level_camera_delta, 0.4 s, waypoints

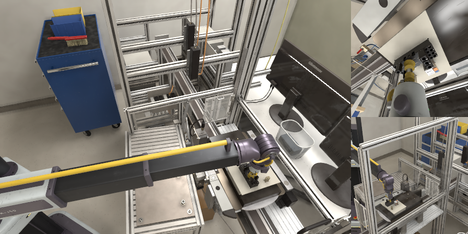R 286 766 406, 0 100 0, 8 0 100, 0. Camera 866, 0 73 68, 100 0 0

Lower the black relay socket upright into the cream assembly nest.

R500501500500500500540
